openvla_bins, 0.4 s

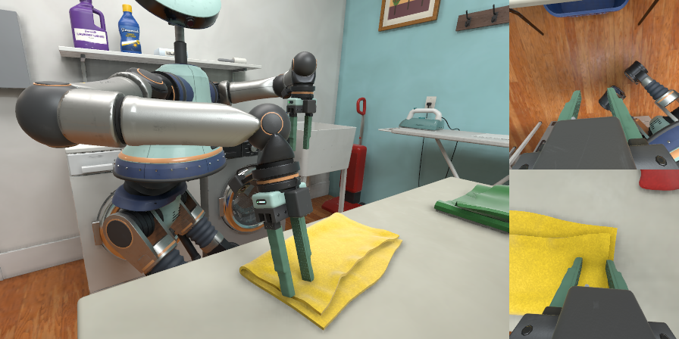R 63 162 391, 20 98 3, -71 16 -69, 38. L 135 -71 794, -1 97 26, -84 13 -53, 42. Camera 1079, 2 -96 -26

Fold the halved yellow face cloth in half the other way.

132 130 132 128 129 128 65 128 128 128 128 128 128 134
